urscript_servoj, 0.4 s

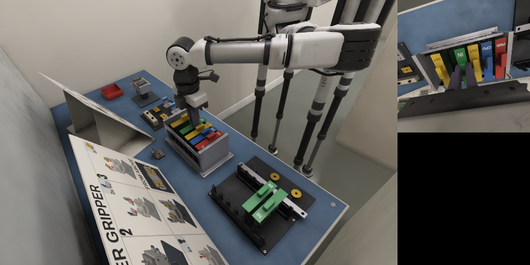R joints -59 103 86 115 -103 -89 -55, 680 1 124, 0 0 -100, 2 100 0, 11. Torso joints 635. Base. Camera 940 423 535, -39 -62 -68, -77 62 -12
servoj([-1.0240, 1.7953, 1.4949, 2.0019, -1.8053, -1.5480, -0.9634])
rq_move(229)
set_torso([0.635])
set_base([0.000, 0.000, 0.0000])

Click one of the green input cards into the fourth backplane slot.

servoj([-1.0208, 1.7937, 1.5202, 2.0033, -1.7960, -1.5285, -0.9630])
rq_move(255)
set_base([0.000, 0.000, 0.0002])
